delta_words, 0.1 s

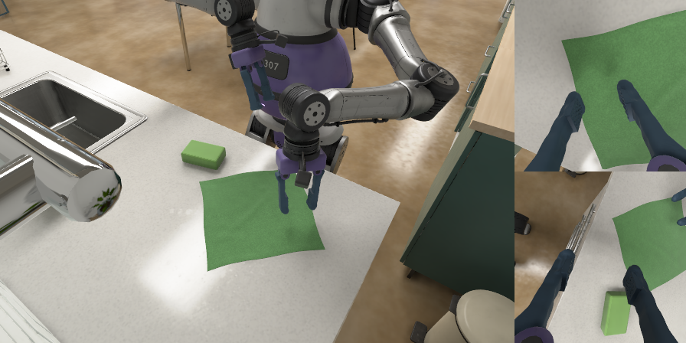R 7 438 689, 28 88 -37, -41 -24 -88, 62. L 79 523 430, 1 98 -21, -98 -3 -19, 42. Camera 1491, -1 71 71, 100 1 0

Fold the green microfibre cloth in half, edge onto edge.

R right 8 down 8 near 14 tipnear 1 cw 9 tipright 3 close 3 L right 27 down 6 near 20 tipnear 3
